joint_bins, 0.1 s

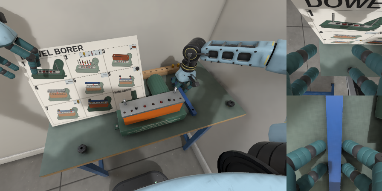R joints 111 64 -123 103 -84 74 127, 464 -324 823, 0 0 -100, 1 100 0, 21, tips 19 -18 131, 19 19 131, -19 18 131, -19 -19 131. L joints 116 44 -94 82 -73 106 -50, 510 239 1055, 0 0 -100, 0 -100 0, 45, tips 19 30 131, 19 -30 131, -19 -30 131, -19 30 131. Torso joints 603. Base. Head -17 52. Camera 126 -22 1296, 59 -18 -79, -29 -96 0

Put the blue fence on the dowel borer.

128 128 128 128 128 128 128 29 128 129 128 128 127 128 128 126 128 128 129 128 128 128 128 128 128 128 128 102 128 128 128 128 128 128 128 128 128 128 128 128 128 128 128 128 128 128
